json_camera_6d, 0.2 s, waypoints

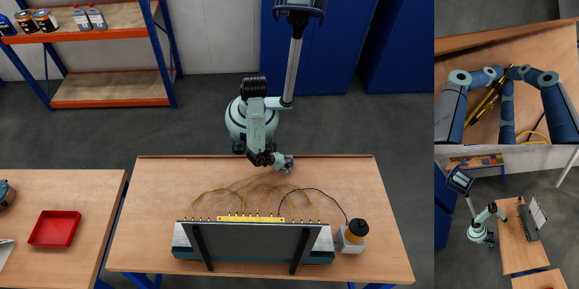R 384 103 1534, 79 18 59, 53 30 -80, 8, tips 0 -13 145, 8 5 144, -11 8 146. Base. Camera 1310, -10 -62 -78
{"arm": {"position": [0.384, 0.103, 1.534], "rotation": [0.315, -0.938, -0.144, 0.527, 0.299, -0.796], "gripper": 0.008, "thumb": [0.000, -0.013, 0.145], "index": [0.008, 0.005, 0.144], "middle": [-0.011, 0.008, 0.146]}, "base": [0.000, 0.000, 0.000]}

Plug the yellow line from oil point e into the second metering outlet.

{"arm": {"position": [0.385, 0.103, 1.535], "rotation": [0.316, -0.938, -0.142, 0.527, 0.298, -0.796], "gripper": 0.000, "thumb": [0.000, -0.012, 0.145], "index": [0.009, 0.005, 0.144], "middle": [-0.008, 0.004, 0.145]}, "base": [0.000, 0.000, 0.000]}
